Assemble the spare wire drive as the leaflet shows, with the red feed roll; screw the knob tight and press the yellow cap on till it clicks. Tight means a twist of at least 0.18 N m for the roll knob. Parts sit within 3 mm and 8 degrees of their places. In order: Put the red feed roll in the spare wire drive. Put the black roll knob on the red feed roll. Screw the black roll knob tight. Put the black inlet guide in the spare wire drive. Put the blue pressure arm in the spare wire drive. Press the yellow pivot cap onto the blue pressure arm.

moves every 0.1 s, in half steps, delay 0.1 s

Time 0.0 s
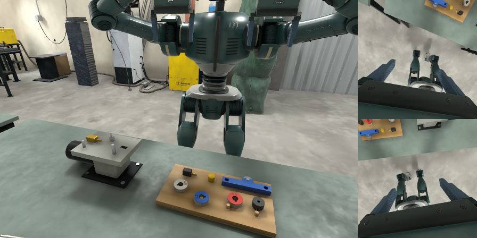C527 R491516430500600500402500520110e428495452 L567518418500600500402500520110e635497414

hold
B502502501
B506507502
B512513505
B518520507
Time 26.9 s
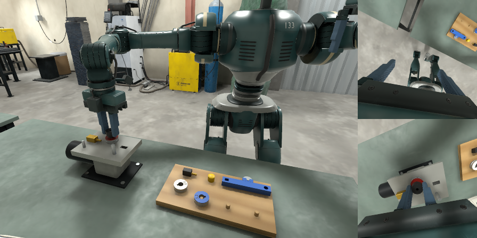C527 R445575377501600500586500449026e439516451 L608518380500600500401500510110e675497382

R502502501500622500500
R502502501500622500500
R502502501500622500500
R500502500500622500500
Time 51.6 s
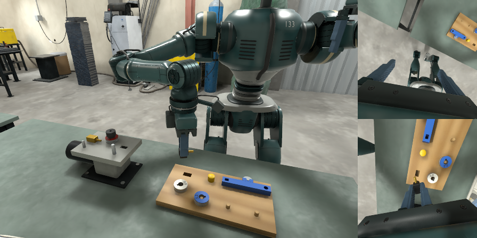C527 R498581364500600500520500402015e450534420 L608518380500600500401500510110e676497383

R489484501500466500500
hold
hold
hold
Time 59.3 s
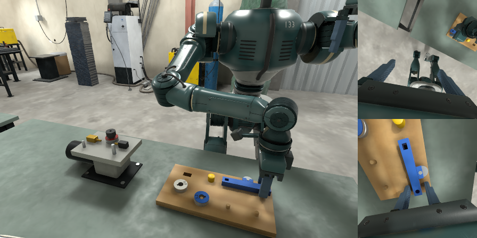C527 R550600346500600500531500595036e488544389 L608518380500600500401500510110e676497383

R500500500500500500464
hold
hold
hold
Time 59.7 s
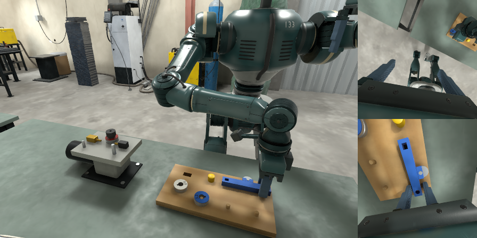C527 R550601346500600500531500595025e488544389 L608518380500600500401500510110e676497383

hold
hold
R500496500
R500482500
R496460502
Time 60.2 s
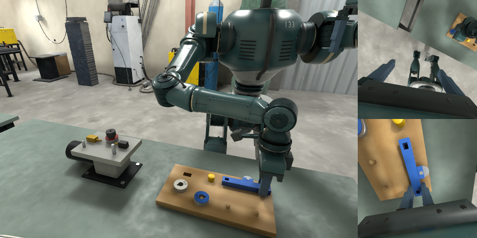C527 R550600346500600500531500595020e488544389 L608518380500600500401500510110e676497383

R479436503
R456424506
R428424508
R412436513
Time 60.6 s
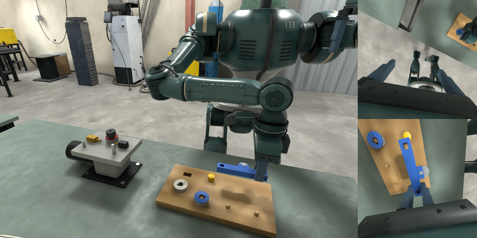C527 R544587347501600500531500595020e484539389 L608518380500600500401500510110e676497383

R422456513502500501500
R446472509
R473486504
hold
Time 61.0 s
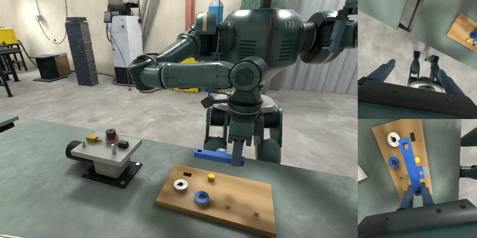C527 R530579349500600500531500595020e472534395 L608518380500600500401500510110e676497383

hold
R500500500
R496498502
R476490504
R450480508
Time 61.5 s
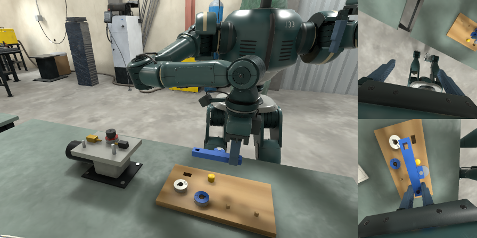C527 R529578350500600500531500595020e471534396 L608518380500600500401500510110e676497383

R414468510
R389462512
R374460515
R371464518
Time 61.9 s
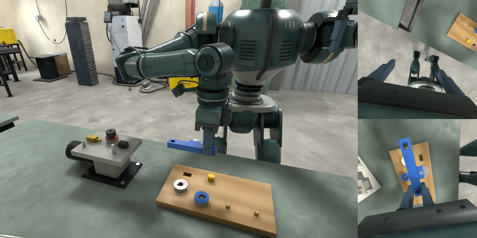C527 R510572352500600500531500595020e461530404 L608518380500600500401500510110e676497383

R370468520
R367472520
R367478520502502501500
R370484520
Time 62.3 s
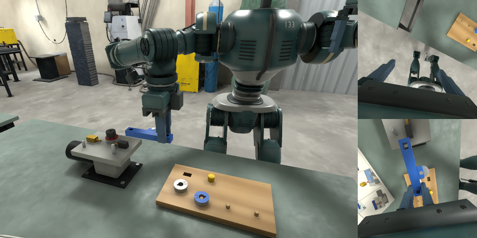C527 R483565356500600500531500595020e449525419 L608518380500600500401500510110e676497383

R370494520
R371502518
R396520513
R430534510
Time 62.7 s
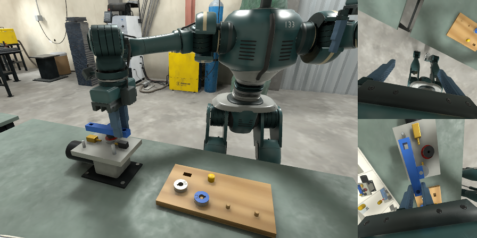C527 R456565360501600501532499595020e443522432 L608518380500600500401500510110e676497383

R468532505
R490518502
R499508502
hold
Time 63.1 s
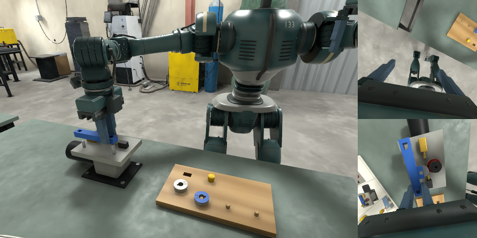C527 R450570361500600501532499595020e442522435 L608518380500600500401500510110e676497383

hold
hold
R503504500
R504510498
R504514498
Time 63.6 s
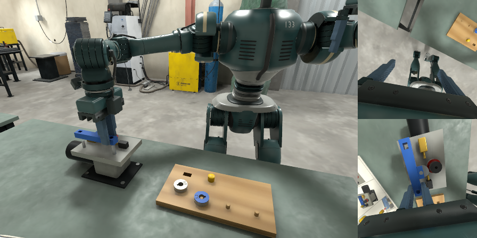C527 R450571361500600501532499595020e442523435 L608518380500600500401500510110e676497383

R501514498
R500512500
R502514501500500500500
hold
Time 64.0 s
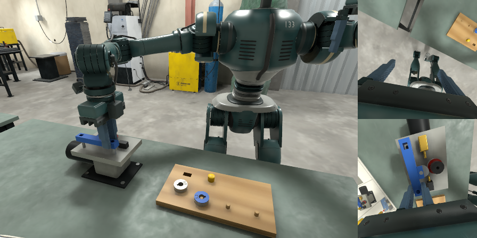C527 R450574360500600501532499595020e442523435 L608518380500600500401500510110e676497383

hold
hold
R500512500
R498524499
R500528500
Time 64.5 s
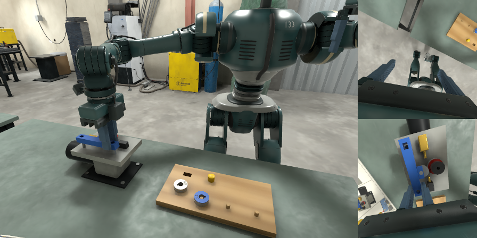C527 R450575361500600500532500595020e442524435 L608518380500600500401500510110e676497383

R501522498500500500514
R500514500500500500506
R500506500
hold
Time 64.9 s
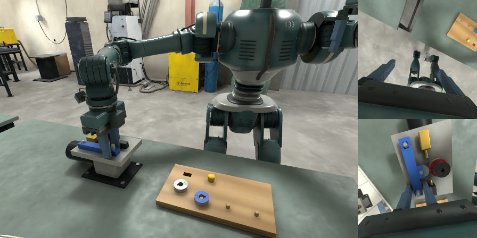C527 R450580360500600501532499595031e442525435 L608518380500600500401500510110e676497383

R500496500
R500480500
R503462500500500500503
R524444499
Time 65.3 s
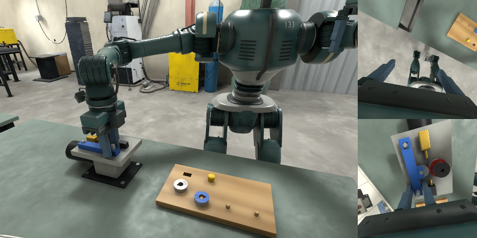C527 R450579360500600501532499595026e442525435 L608518380500600500401500510110e676497383

R554438498500498500504
R593452494
R620476493
R634496494500498500500e518508453
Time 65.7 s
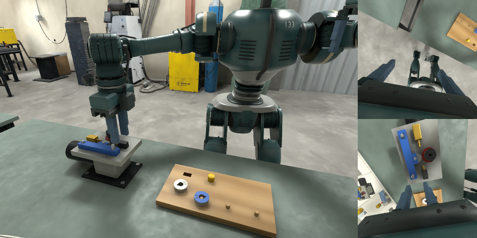C527 R461567360500600500531500595031e443523432 L608518380500600500401500510110e676497383

R636506496500498500503e523512447
R632514494500498500500e531514437
R629524492
R627538491501498498500
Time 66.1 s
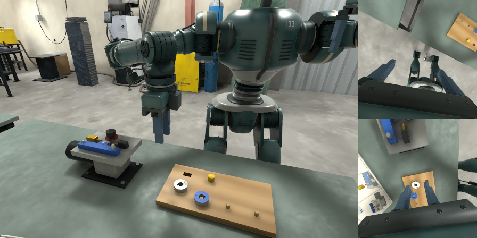C527 R488568359499600500530500595034e448526421 L608518380500600500401500510110e676497383

R622554494501496498500
R603574494
R578584494498498499504
R541574497
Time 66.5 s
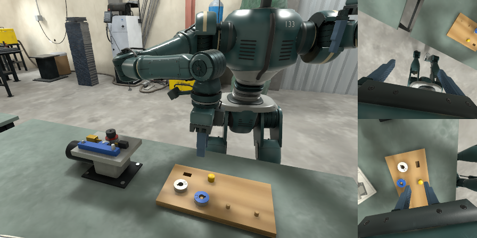C527 R513579357499600501528500596034e458533407 L608518380500600500401500510110e676497383

R513552500
R500532500500500500497
R500518500
hold
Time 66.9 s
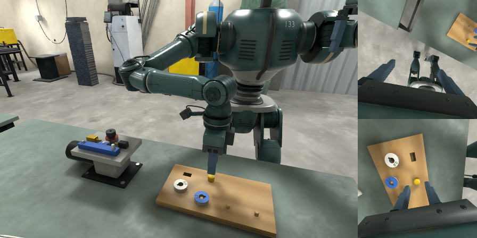C527 R518591357500600500528500596038e462538406 L608518380500600500401500510110e676497383

hold
hold
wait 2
R497514500
R497528500
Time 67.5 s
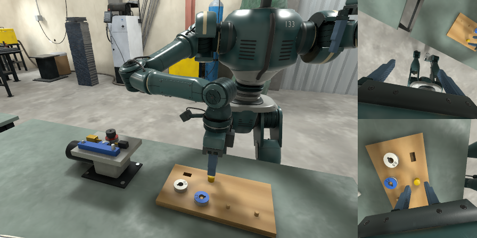C527 R518592357500600500528500596035e462538406 L608518380500600500401500510110e676497383

R497538500
R498534499
R500526500
R500514500498500499465
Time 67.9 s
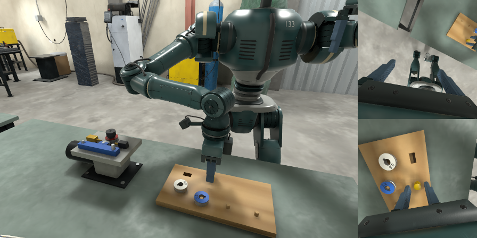C527 R518598357500600501528499596035e462541407 L608518380500600500401500510110e676497383

R500506500
hold
hold
hold
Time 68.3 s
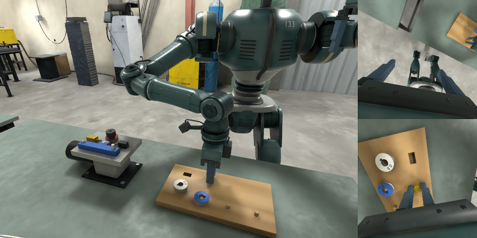C527 R518600357500600500528500596019e462542407 L608518380500600500401500510110e676497383

hold
R500496500
R499474502
R492446501500498500500
R466416498502484501500
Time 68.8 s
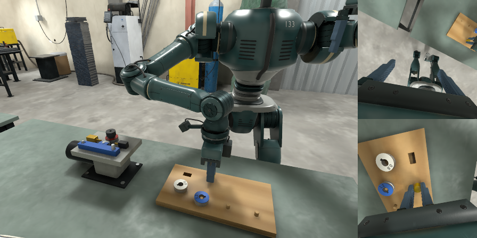C527 R518598357500600500528500596018e462541407 L608518380500600500401500510110e676497383

R437402497502470501500
R430418500500466500500
R442448504500472500500
R468476505500484500500
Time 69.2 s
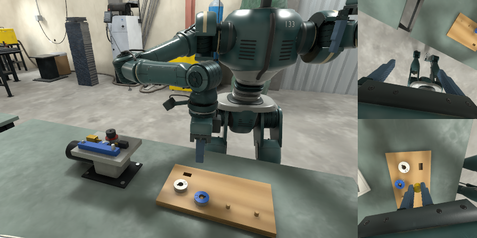C527 R508581357500600500511500599018e455532411 L608518380500600500401500510110e676497383

R487492500500494500500
hold
hold
R480488502502490501500
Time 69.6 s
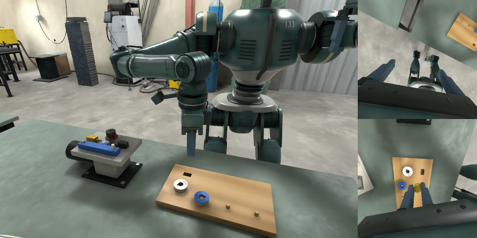C527 R503577357500600500504500600018e453530413 L608518380500600500401500510110e676497383

R453474503502478501500
R417460504500462500500
R391452506500450500500
R376452506500444500500
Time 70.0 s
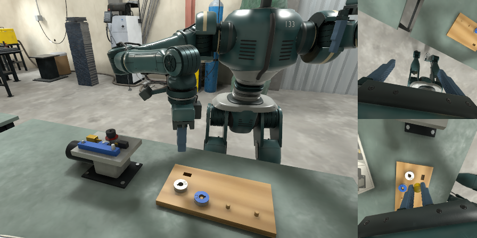C527 R494573358499600500489500599018e450527418 L608518380500600500401500510110e676497383

R370462507500444500500
R370476507500448500500
R374490508500456500500
R398510504502470501500
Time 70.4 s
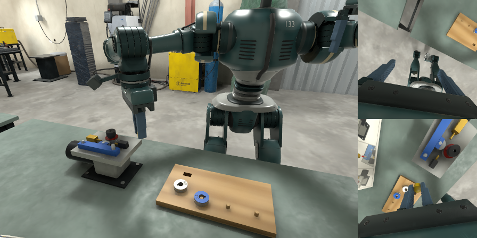C527 R468565359500600500452500588018e444522430 L608518380500600500401500510110e676497383

R428528503500486503500
R465532502
R489522501
R500512500
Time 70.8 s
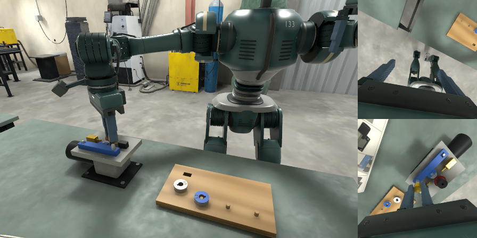C527 R452569360500600500441500581018e442522434 L608518380500600500401500510110e676497383

hold
hold
hold
R498506499
R497510497
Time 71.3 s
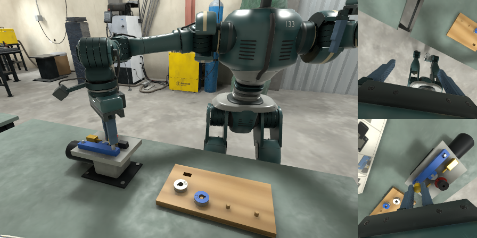C527 R452570360499600500441499581018e442522434 L608518380500600500401500510110e676497383

R498514499
R500514500
R500514500
R500512500
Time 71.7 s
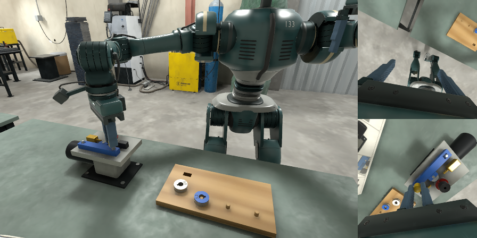C527 R452573360499600500441499581018e442523434 L608518380500600500401500510110e676497383

hold
R500502500
hold
hold
R500508500
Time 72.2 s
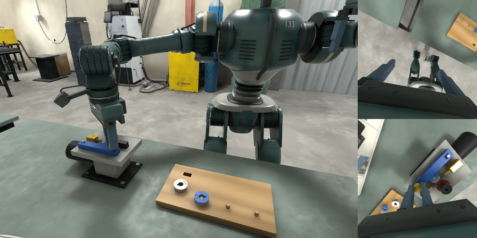C527 R452574360499600500441499581018e442523434 L608518380500600500401500510110e676497383

R500516500
R500520500
R498524499
R498524499501498498500
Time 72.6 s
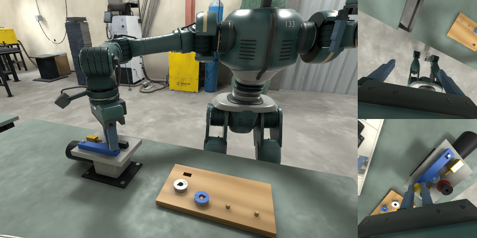C527 R452575360499600499441500581018e442523434 L608518381500600500401500510110e676497383

hold
hold
R500518500
R500510500
R500502500
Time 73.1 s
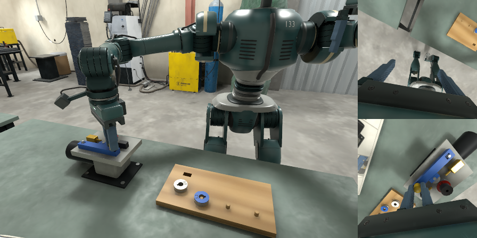C527 R452575360500600500440500580018e442523434 L608518381500600500401500510110e676497383

R500496500
R500494500
hold
hold
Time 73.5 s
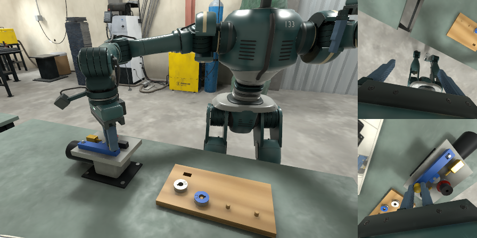C527 R452575360500600500440500580018e442523435 L608518380500600500401500510110e676497383

R500496500
R500498500500500500515
R500498500500500500510
hold
hold
